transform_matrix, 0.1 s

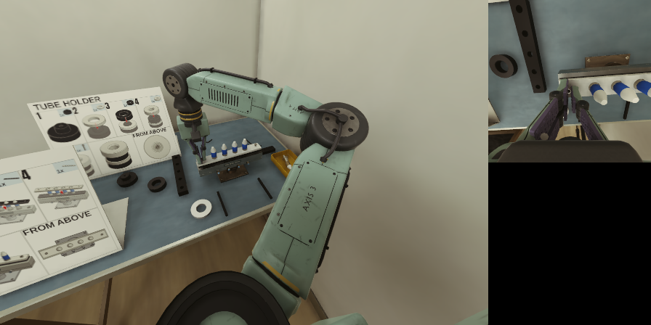R 693 2 121, 0 0 -100, 5 -100 0, 4. Base. Head -16 43. Camera 235 -23 493, 70 -20 -68, -28 -96 0
matrix: 0.999 0.047 -0.003 0.693 0.047 -0.999 -0.001 0.002 -0.003 0.001 -1.000 0.121; gripper: 0.004
base: 0.000 0.000 0.000
head: -0.281 0.749

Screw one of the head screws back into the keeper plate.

matrix: 0.880 -0.474 0.004 0.692 -0.474 -0.880 -0.004 0.002 0.005 0.002 -1.000 0.120; gripper: 0.000
